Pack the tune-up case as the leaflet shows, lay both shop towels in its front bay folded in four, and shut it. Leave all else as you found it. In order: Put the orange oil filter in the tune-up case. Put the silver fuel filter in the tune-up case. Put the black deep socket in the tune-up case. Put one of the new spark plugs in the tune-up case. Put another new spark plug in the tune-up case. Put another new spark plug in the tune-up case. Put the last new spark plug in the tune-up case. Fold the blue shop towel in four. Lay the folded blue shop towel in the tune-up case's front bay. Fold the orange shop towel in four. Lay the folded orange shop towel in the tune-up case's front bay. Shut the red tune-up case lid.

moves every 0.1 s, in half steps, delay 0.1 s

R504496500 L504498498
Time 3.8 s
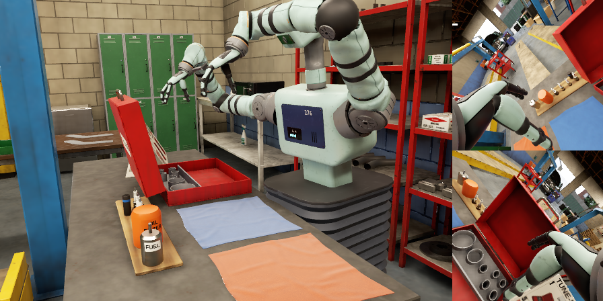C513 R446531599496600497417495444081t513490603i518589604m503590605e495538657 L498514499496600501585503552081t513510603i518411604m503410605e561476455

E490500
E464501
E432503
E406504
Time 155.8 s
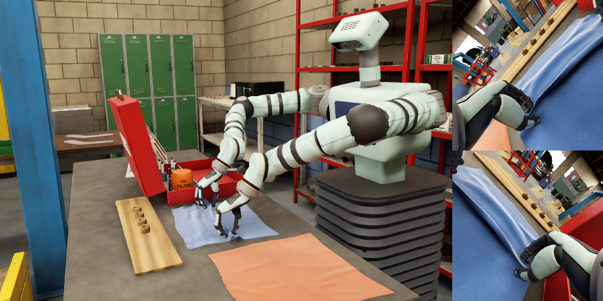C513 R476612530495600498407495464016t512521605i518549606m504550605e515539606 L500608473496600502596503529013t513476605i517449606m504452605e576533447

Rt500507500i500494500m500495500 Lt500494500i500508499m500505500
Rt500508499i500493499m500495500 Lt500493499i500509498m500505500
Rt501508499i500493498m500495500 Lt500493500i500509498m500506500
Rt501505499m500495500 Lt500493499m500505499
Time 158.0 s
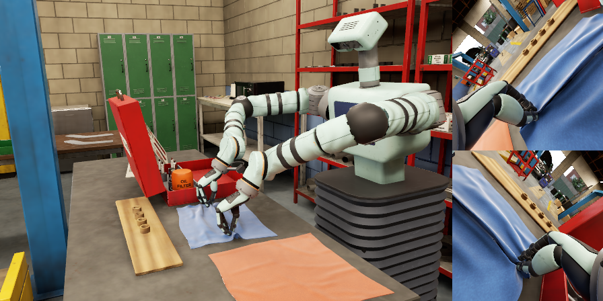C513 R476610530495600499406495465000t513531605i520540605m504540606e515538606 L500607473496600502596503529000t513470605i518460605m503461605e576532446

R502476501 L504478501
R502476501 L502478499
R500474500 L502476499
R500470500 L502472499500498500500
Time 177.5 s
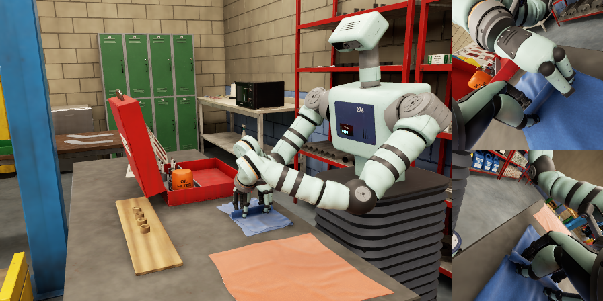C513 R525612511502600495540495409008t512526605i518547606m504547606e545595595 L504608505501600504536503407006t512473605i518455606m503453605e583584470

Rt501507500i500493498m500494500 Lt500493499m500505500
Rt501504499m500494499 Lt500497499m500506500
Rt501508498m500497499 Lt501492498m500502499
Rt501514496i499492497m500496498 Lt501487496i499507497m501502498
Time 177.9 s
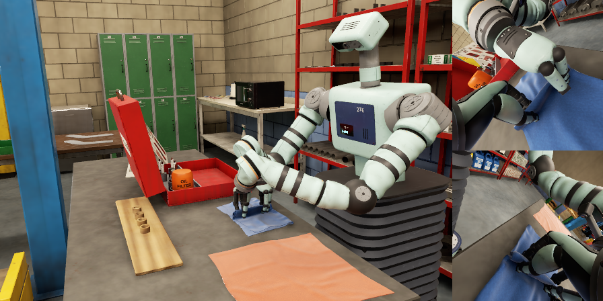C513 R526611511502600495540495409002t512528606i518542606m503542606e545595595 L504608505501600504536503407000t512471606i519458605m503458606e583584470

Rt501517495i498490496m500495497 Lt501484495i498509496m501502497
Lm500503498
hold
Rt502516495
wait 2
R499496504 L499496502
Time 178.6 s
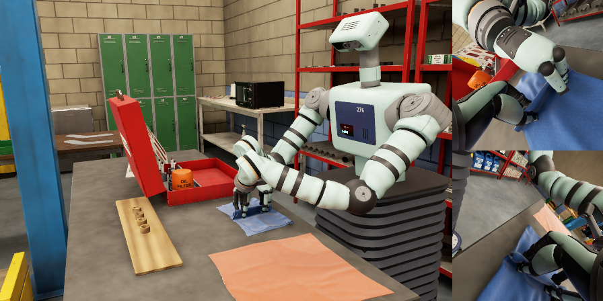C513 R526612511502600495540495409000t512529606i517542605m502542606e545595595 L504608505501600504536503407000t512470605i517458605m503459605e583584470

R499490504 L500488500
R501482502 L500480500
R504478501 L504476501
R504478501 L504476499
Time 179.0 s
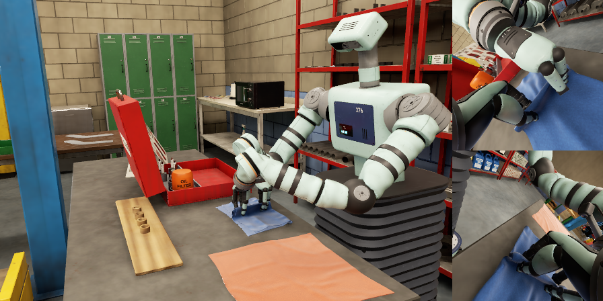C513 R525609511502600496540495409000t511529606i517541605m502542606e544594596 L504606505502600504536503407000t512470605i517458606m503459605e582584470

R504478501 L502478499
R501474502 L502474501
R501470502 L499470502
R501464502 L499464502
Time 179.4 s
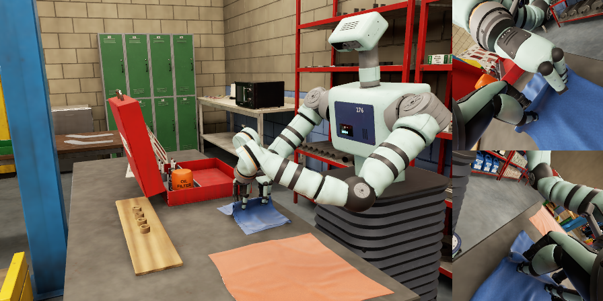C513 R525604511502600496540495409000t511529606i517541605m502542606e541592596 L504601505501600504536503407000t512470605i517458606m503459605e581582468

R502456501e481482493 L502458501
R502456501e482480491 L502454499
R500456500e479476494 L501454498
R500456500e478474496 L500454500
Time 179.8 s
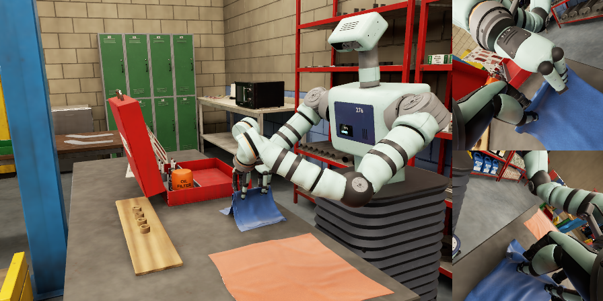C513 R525596511502600495540495409000t511529606i517541605m502542606e537587595 L504592505501600504536503407000t512470605i517457606m503459605e579578466

R502456501e479474494 L500456500
R502454501 L500456500
R500454500 L499456502
R499456502 L500454500
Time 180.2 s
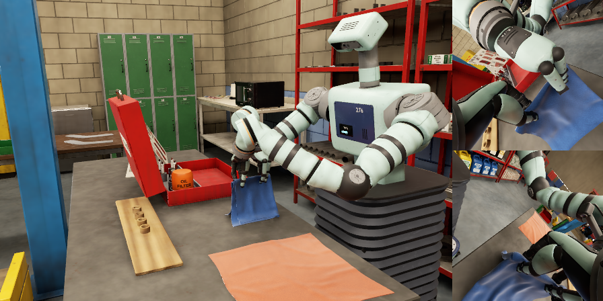C513 R525586511502600496540495408000t511529606i517541605m502542606e532581594 L503582505501600504536503407000t512470605i517457606m503459605e576572465

R501456502 L500454500
R502456501 L500456500
R500454500e486472490 L502456499
R500454500 L502454499
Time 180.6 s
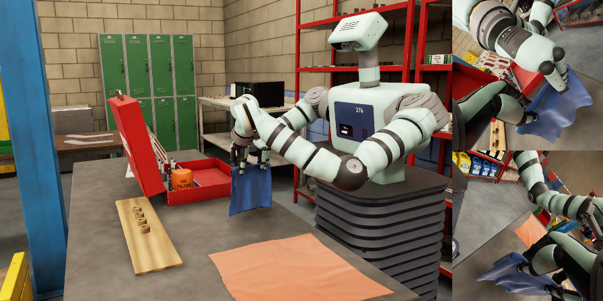C513 R524577511502600496540495409000t511529606i517541605m502542606e527574594 L503573505501600504536503407000t512470605i517457606m503459605e573566463

R502456501 L501456498e487476502
R502464501 L500464500
R500472500 L501472502
L502482501
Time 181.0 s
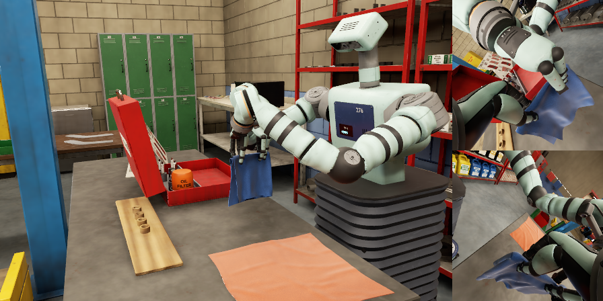C513 R524568511502600496540495409000t511529606i517541605m502542606e524568592 L503565505501600504536503407000t512470605i517457606m503459605e571560463

R504494501
R504496501
hold
hold
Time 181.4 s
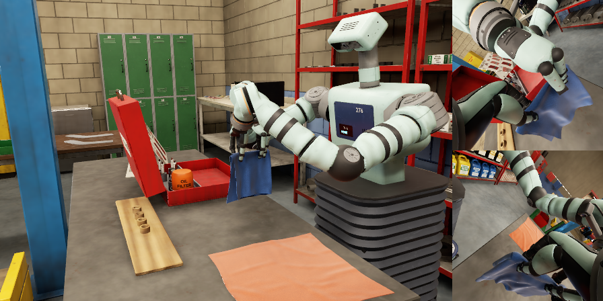C513 R524567511502600496540495409000t511529606i517541605m502542606e523566592 L503563505502600504536503407000t512470605i517458606m503459605e570559462

hold
hold
hold
hold
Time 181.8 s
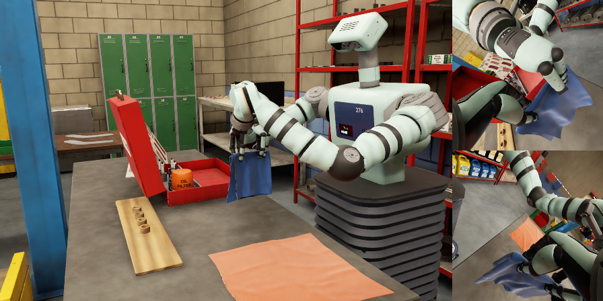C513 R524567511502600496540495409000t511529606i517541605m502542606e523566592 L503563505502600504536503407000t512470605i517458606m503459605e570559462

hold
hold
hold
hold
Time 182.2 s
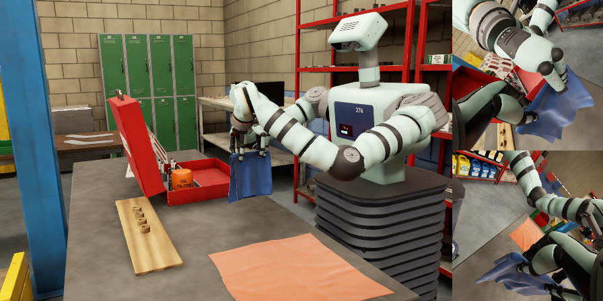C513 R524567511502600496540495409000t511529606i517541605m502542606e523566592 L503563505502600504536503407000t512470605i517458606m503459605e570559462

hold
hold
hold
hold
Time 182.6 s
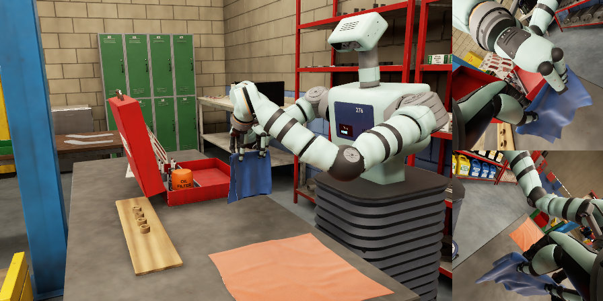C513 R524567511502600496540495409000t511529606i517541605m502542606e523566592 L503563505502600504536503407000t512470605i517458606m503459605e570559462

hold
hold
hold
hold
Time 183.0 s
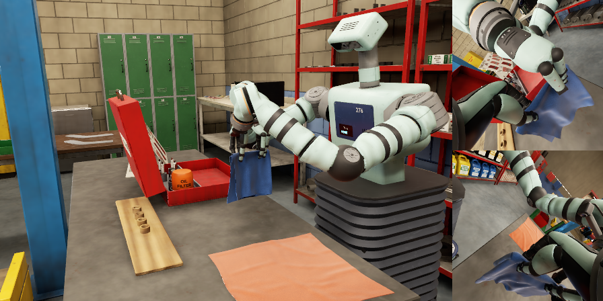C513 R524567511502600496540495409000t511529606i517541605m502542606e523566592 L503563505502600504536503407000t512470605i517458606m503459605e570559462

hold
hold
R503508503 L502506501
R503518503 L503518503
R503522503 L503524503
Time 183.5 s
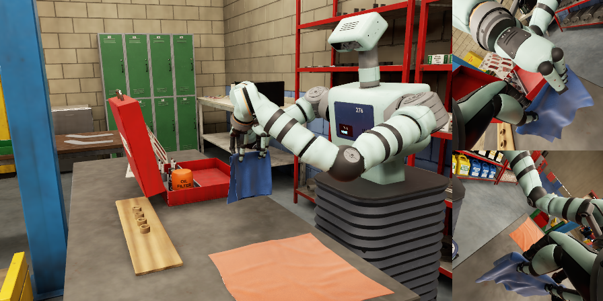C513 R524568511502600496540495409000t511529606i517541605m502542606e524567593 L503564505501600504536503407000t512470605i517457606m503459605e571559462

R503526503 L503526503
R503524503 L503524503
R503520503 L501518502
L501508502
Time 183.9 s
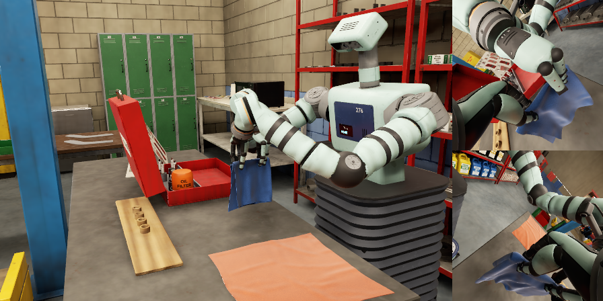C513 R524574512502600496540495408000t511529606i517541605m502542606e526571594 L503571505502600504536503407000t512470605i517458606m503459605e572564463

R504500501
hold
hold
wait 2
B500493500
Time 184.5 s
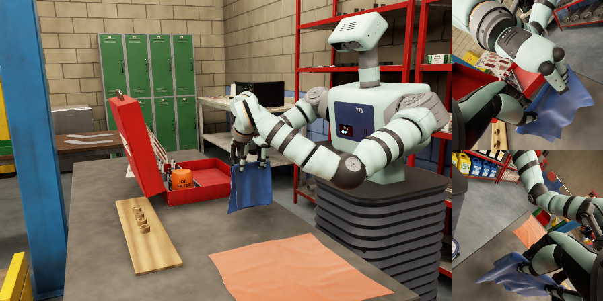C513 R524576512502600496540495409000t511529606i517541605m502542606e526572594 L503572506502600504536503407000t512470605i517457606m503459605e572565463

B500480500
B500467500
B500456499
B500447499
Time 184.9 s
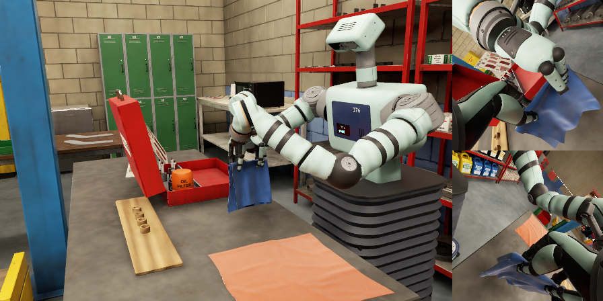C513 R522576518502600496540496409000t511529606i517541605m502542606e523573602 L500572512501600505536504407000t512470605i517457606m503459605e569565471

R500498506 B500442500
Re507506490 L502498499 B500441500
B500442499
B500448499
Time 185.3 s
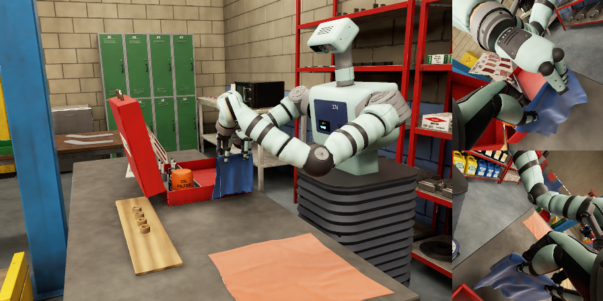C513 R512576543502600495540495408000t511529606i517541605m502542606e515573625 L490572537502600504536503407000t512470605i517457606m503459605e560565494

B500457499
B500468499
B500481500
hold
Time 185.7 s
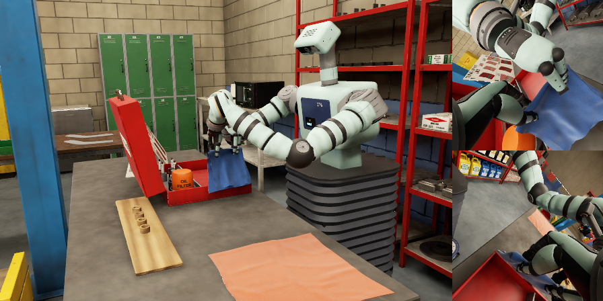C513 R504576562503600495540494408000t511529606i517541605m502542606e508573643 L483572556502600503536502407000t512470605i517457606m503459605e553565512

hold
hold
hold
hold
